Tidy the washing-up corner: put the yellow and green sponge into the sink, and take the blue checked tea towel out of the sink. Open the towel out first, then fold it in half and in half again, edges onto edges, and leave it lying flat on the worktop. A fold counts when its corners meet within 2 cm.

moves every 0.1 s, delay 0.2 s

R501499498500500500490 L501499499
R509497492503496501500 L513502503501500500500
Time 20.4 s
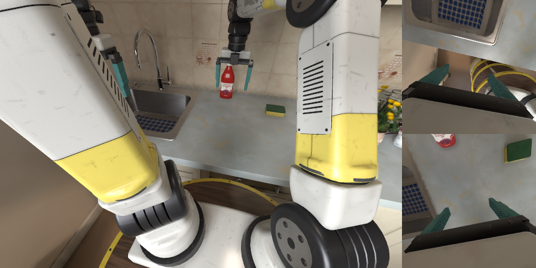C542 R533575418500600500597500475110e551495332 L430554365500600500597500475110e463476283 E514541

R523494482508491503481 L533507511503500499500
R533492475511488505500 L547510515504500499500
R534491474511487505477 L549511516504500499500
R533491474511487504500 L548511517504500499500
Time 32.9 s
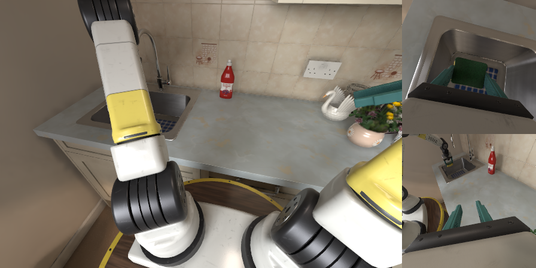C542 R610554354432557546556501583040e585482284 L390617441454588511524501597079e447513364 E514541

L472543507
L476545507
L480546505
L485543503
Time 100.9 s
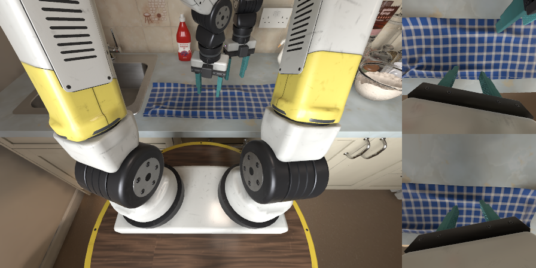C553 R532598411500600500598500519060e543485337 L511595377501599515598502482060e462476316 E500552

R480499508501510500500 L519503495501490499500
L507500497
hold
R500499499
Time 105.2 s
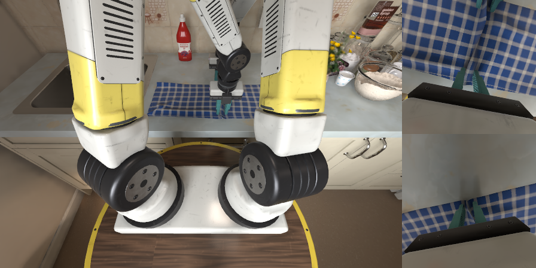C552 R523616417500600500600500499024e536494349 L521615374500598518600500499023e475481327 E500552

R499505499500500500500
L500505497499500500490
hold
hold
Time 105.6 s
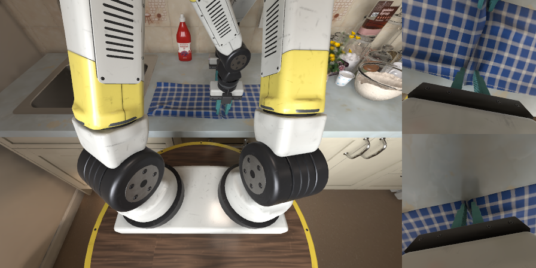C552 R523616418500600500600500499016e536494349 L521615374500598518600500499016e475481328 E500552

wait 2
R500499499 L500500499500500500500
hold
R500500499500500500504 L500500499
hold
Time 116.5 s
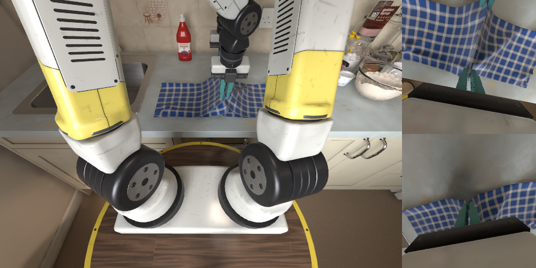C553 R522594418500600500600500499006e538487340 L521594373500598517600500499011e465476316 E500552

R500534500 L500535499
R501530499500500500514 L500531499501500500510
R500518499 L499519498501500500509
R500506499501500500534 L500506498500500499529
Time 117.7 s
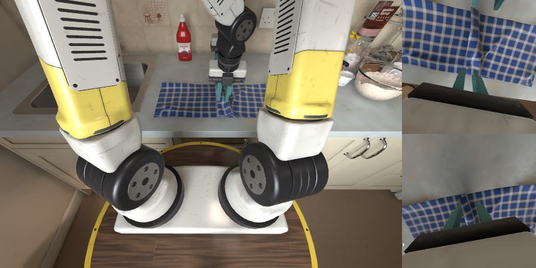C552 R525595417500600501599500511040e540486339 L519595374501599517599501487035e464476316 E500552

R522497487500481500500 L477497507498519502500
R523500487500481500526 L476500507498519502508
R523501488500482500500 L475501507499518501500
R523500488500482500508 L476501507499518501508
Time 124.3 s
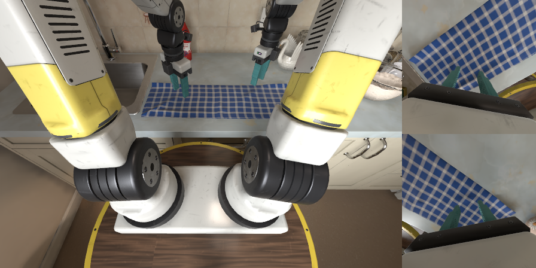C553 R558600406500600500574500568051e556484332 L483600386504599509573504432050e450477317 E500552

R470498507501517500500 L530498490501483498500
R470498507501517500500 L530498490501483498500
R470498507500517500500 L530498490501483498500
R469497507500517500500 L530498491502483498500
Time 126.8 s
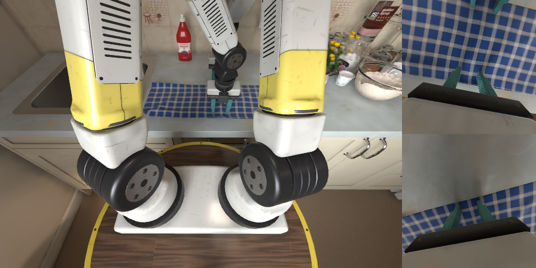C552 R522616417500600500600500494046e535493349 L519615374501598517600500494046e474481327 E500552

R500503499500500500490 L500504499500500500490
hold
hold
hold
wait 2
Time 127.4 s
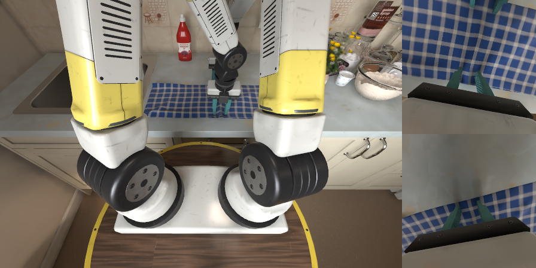C552 R522616417500600500600500494036e535494349 L520615374501598517600500494037e474481327 E500552

R500503499500500500490 L499504498500500500490
hold
hold
hold
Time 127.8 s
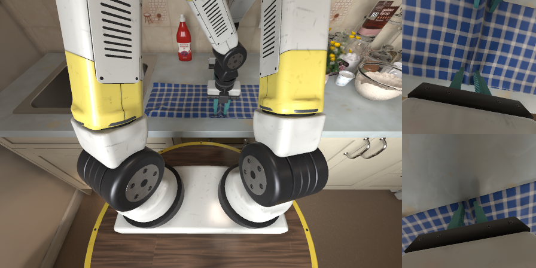C552 R522616417500600500600500494027e535494349 L520615374501598517600500494028e474481327 E500552

R499503499500500500490 L499504498500500500490
R499503499500500500490
hold
hold
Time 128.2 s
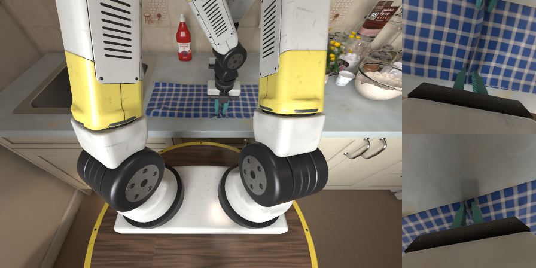C552 R522616417500600500600500494017e535494349 L520615374501598518600500494020e474481327 E500552

R500503499500500500491 L499504498500500500490
hold
hold
hold
L499504498500500500495
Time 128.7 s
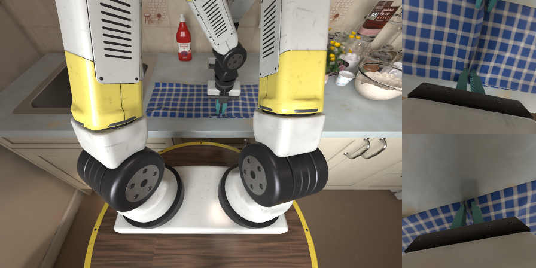C552 R522616417500600500600500494010e535494349 L520615374501598518600500494011e474481327 E500552

L499504498500500500495
R500503499 L498504498
hold
hold
hold
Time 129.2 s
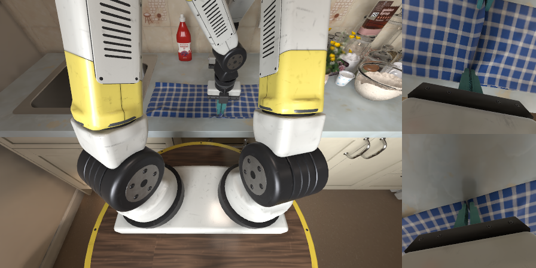C552 R522616418500600500600500494008e535494349 L520615374502598518600499494004e474481327 E500552

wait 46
L498504497
hold
R500503500
hold
hold
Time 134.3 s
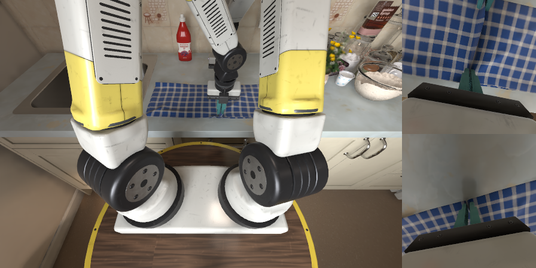C552 R522616418500600500600500494008e535494349 L520615374502598518600499494004e474481327 E500552

R500499499 L498498497
R500496499 L498493498
R500495499501500500495 L499492502
R499495499 L500494506
R499496499 L501496508
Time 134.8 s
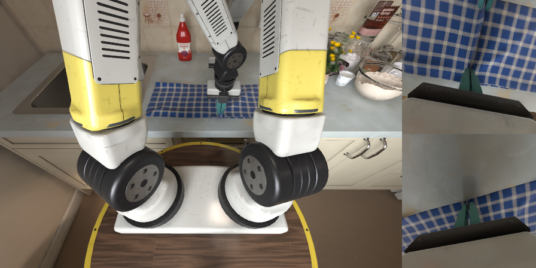C553 R522615417500600500600500494007e535493348 L519614374502598518600500494003e473480325 E500552

R500497499 L501497508
L500498504
R500498499
hold
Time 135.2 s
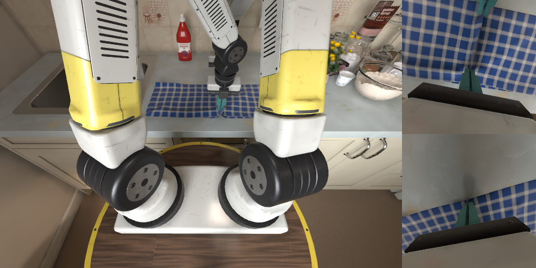C553 R522614417500600500600500494005e535493347 L520612377501598517600500494003e472481327 E500552

hold
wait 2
L499499500500500500507
L499500500500500500517
L500500501
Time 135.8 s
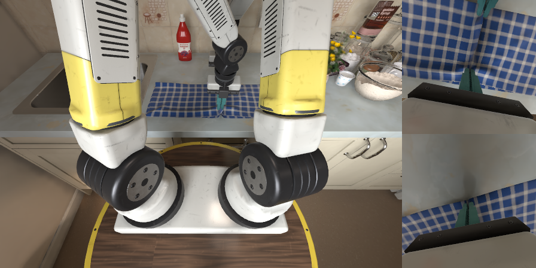C553 R522614417500600500600500494005e535493347 L520612377501598518600500494003e472481327 E500552

L500500501500500500527
L500500500
L500499500500500500520
L500488498
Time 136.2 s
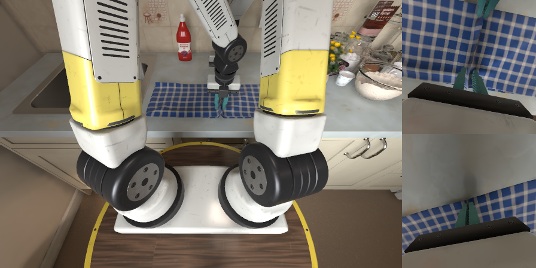C553 R522614417500600500600500494005e535493347 L520613378501598517600500494030e472481327 E500552

L500477495499499500509
L499479486495499500500
L499488477491499501500
L500496472489499501500
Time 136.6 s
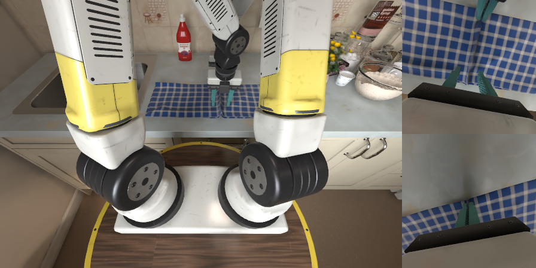C553 R522614417500600500600500494005e535493347 L520606375501599514600499495049e469479324 E500552

L501501472489499500500
L500502482493500500500
hold
L500499498
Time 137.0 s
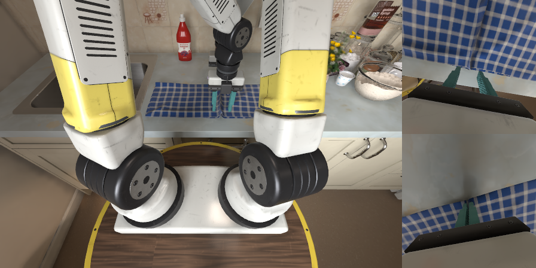C553 R522614417500600500600500494005e535493347 L520605365500600501600500496049e467479324 E500552

hold
L499501500500500500494
L499507505
L499513509500500500488
L499516508
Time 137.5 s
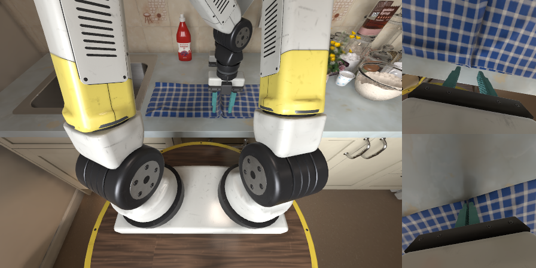C553 R522614417500600500600500494005e535493347 L520606366500600500600500496049e468480325 E500552

L499516504500500500496
L500514500
L500511499
L500509499
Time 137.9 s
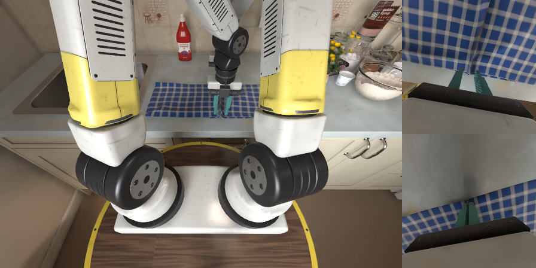C553 R522614417500600500600500494005e535493347 L519613369500600500600500496033e471482331 E500552

L499506499
L499503499
L500503499500499500490
L500502498500499500490
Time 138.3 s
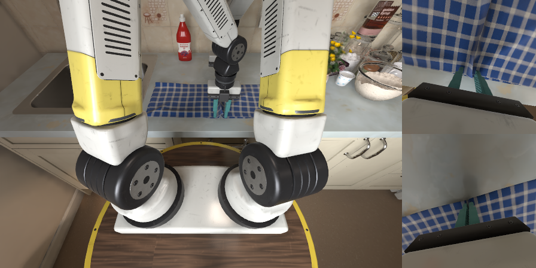C553 R522614417500600500600500494005e535493347 L519616369500600500600500495033e472483332 E500552

L499502498500500500490
hold
hold
hold
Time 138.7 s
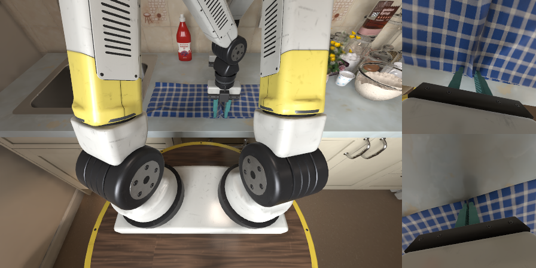C553 R522614417500600500600500494005e535493347 L519616369500600500600500496023e472483332 E500552

L500502498500500500490
L500502498500500500490
L499503498500500500493
L499503498500500500493
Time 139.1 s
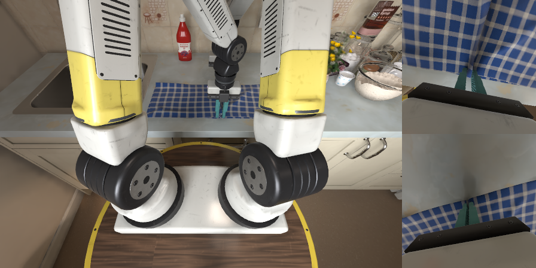C553 R522614417500600500600500494005e535493347 L520616369501600500600499496014e472483332 E500552

L499503498500500501495
L499503498500500501495
hold
L498503497
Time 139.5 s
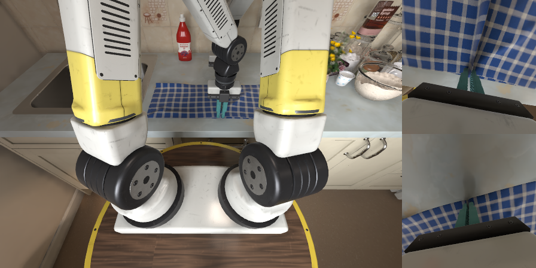C553 R522614417500600500600500494005e535493347 L520616369500600500600500496009e472483332 E500552

hold
hold
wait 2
L499500497
L499498497499500500503
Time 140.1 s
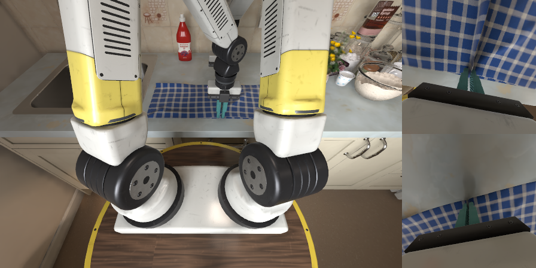C553 R522614417500600500600500494005e535493347 L520616368500600501600500496008e472483331 E500552

hold
L499498498
L500499498
L500499499501500500511
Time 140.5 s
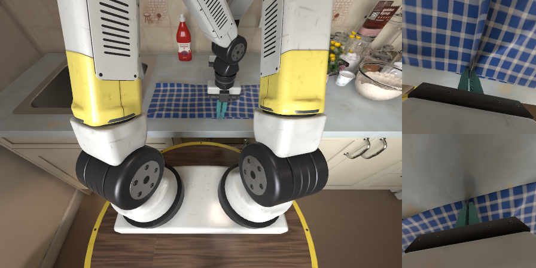C553 R522614417500600500600500494005e535493347 L519615368500600500600500496011e471483331 E500552

hold
hold
L500500498
L500500497
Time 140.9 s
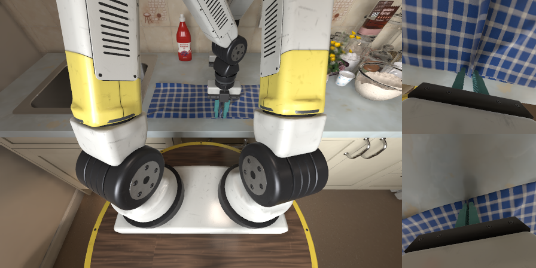C553 R522614417500600500600500494005e535493347 L519615368500600500600500496022e471482331 E500552

L499499494
L499499491
L499500489
L499500490
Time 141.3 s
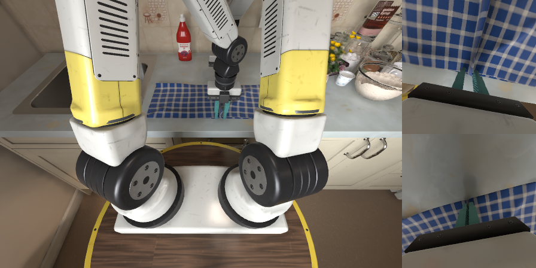C553 R522614417500600500600500494005e535493347 L519615366500600500600500496022e471482329 E500552

L499500493
L500499497
hold
hold
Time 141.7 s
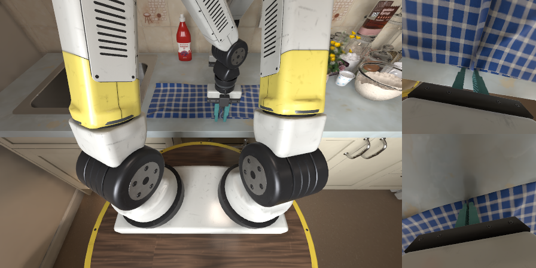C553 R522614417500600500600500494005e535493347 L519615363500600500600500496022e471481328 E500552

L501500499500500500486
hold
hold
L500499499
hold
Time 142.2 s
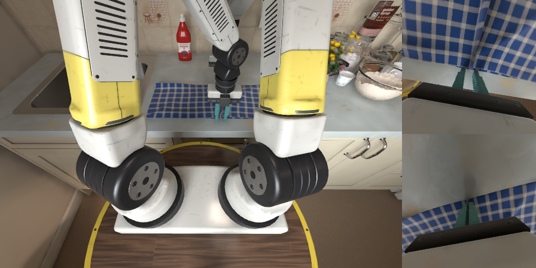C553 R522614417500600500600500494005e535493347 L519615363500600500600500496022e471481328 E500552

hold
hold
L500500500
L500500502
L500499504
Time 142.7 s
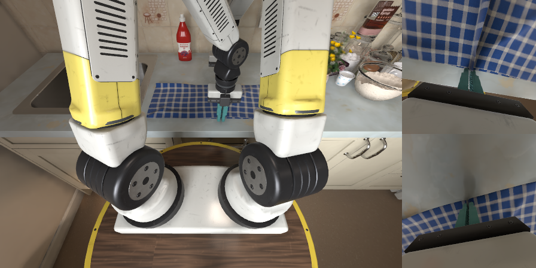C553 R522614417500600500600500494005e535493347 L520615363500600500600500496006e472481328 E500552

L499499504
L499500504
hold
hold
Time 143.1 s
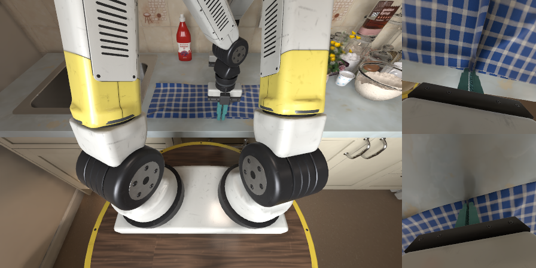C553 R522614417500600500600500494005e535493347 L520615365500600500600500496006e472482329 E500552

L500499499500500500495
hold
L500500500
hold
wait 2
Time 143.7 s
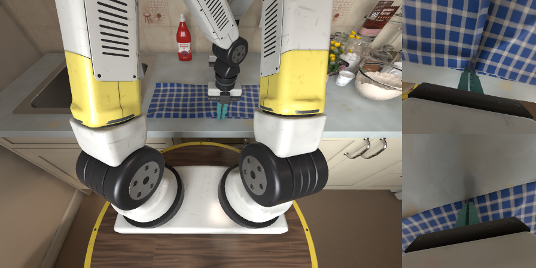C553 R522614417500600500600500494005e535493347 L520615366500600500600500496003e472482330 E500552

hold
hold
hold
L499499498
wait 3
R500496499 L500490499
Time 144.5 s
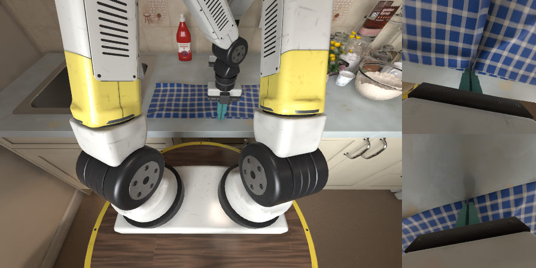C553 R522614417500600500600500494005e535493347 L519615365500600500600500496003e471482330 E500552

R500490499 L500480499
R499481499502499500500 L500473499502500500500
R499473499505499500500 L500471499505500500500
R500469499506500499500 L500469499506500500500
R500471499505500499500 L500472499505501500500
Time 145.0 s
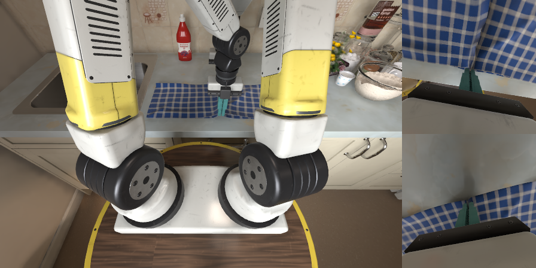C553 R522608417500600503600500495005e536489342 L520606365501600502600500496003e467478322 E500552

R499483499503499500500 L499483499503501500500
R500494499 L500494499
hold
L500500499
